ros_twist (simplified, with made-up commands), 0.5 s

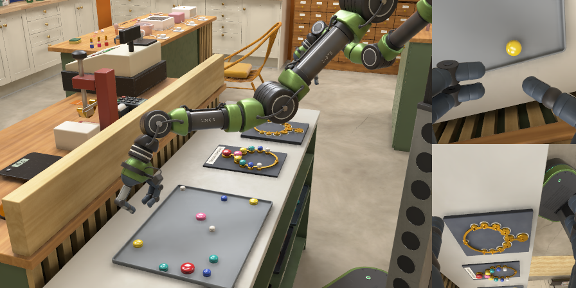R 700 -229 992, -14 22 -97, -84 -54 0, 126, tips 0 -75 146, 12 74 147, -12 74 147. L 266 869 934, 0 0 -100, -17 98 0, 35, tips 0 26 130, 12 -26 131, -12 -26 130. Base. Camera -711 1380 1608, 72 -57 -41, -62 -79 0

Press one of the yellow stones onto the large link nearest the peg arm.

right_twist: {linear: {x: 0.000, y: 0.000, z: 0.000}, angular: {x: 0.00, y: 0.00, z: 0.00}}
right_gripper: {position: 0.126}
right_thumb: {thumb_x: 0.000, thumb_y: 0.000, thumb_z: 0.000}
right_index: {index_x: 0.000, index_y: 0.000, index_z: 0.000}
right_middle: {middle_x: 0.000, middle_y: 0.000, middle_z: 0.000}
left_twist: {linear: {x: -0.006, y: 0.023, z: 0.001}, angular: {x: 0.00, y: -0.01, z: 0.02}}
left_gripper: {position: 0.035}
left_thumb: {thumb_x: 0.000, thumb_y: 0.000, thumb_z: 0.000}
left_index: {index_x: 0.000, index_y: 0.000, index_z: 0.000}
left_middle: {middle_x: 0.000, middle_y: 0.000, middle_z: 0.000}
cmd_vel: {linear: {x: 0.000, y: 0.000}, angular: {z: 0.000}}
